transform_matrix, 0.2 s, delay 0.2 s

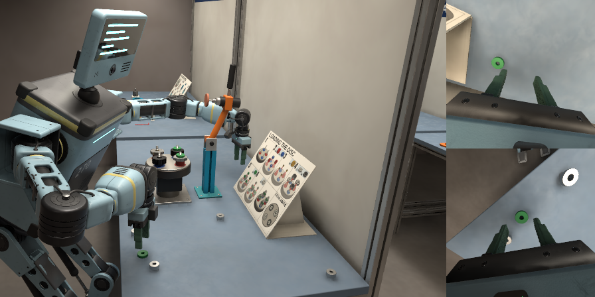R 365 -197 59, 0 0 -100, 0 100 0, 53. L 594 531 81, 0 0 -100, -52 85 0, 56. Base. Camera 712 -1197 719, -11 94 -32, 99 13 6
right matrix: -1.000 0.004 0.000 0.365 0.004 1.000 -0.003 -0.197 0.000 -0.003 -1.000 0.059; gripper: 0.053
left matrix: -0.852 -0.524 -0.002 0.594 -0.524 0.852 -0.003 0.531 0.004 -0.001 -1.000 0.081; gripper: 0.056
base: 0.000 0.000 0.000

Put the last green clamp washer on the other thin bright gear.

right matrix: -1.000 0.004 -0.001 0.365 0.004 1.000 -0.003 -0.196 0.001 -0.003 -1.000 0.045; gripper: 0.048
left matrix: -0.859 -0.512 -0.002 0.610 -0.512 0.859 -0.003 0.511 0.003 -0.002 -1.000 0.068; gripper: 0.061
